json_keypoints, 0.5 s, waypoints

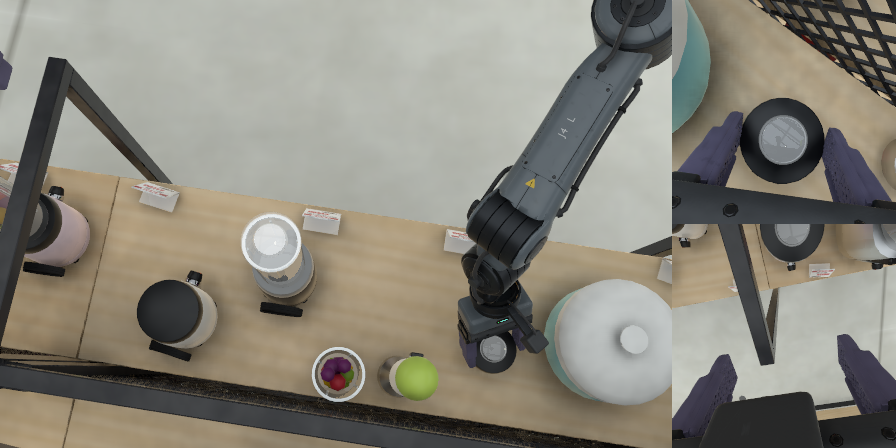R 532 -337 422, 0 0 -100, 0 -100 0, 94. L 714 360 52, 47 25 -85, 46 -89 0, 72. Base. Camera 785 117 1069, -22 -3 -98, -15 99 1
{"right": {"points": [531.7, -336.6, 542.3, 531.6, -279.5, 422.3, 531.7, -393.5, 422.3]}, "left": {"points": [657.2, 330.2, 153.2, 735.0, 318.7, 51.6, 692.9, 400.5, 51.8]}, "base": [0.0, 0.0, 0.000]}

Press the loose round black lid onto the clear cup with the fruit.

{"right": {"points": [531.7, -336.6, 542.3, 531.6, -279.6, 422.3, 531.6, -393.6, 422.3]}, "left": {"points": [607.7, 228.9, 259.3, 679.0, 204.4, 157.3, 659.2, 284.4, 157.4]}, "base": [0.0, 0.1, 0.000]}
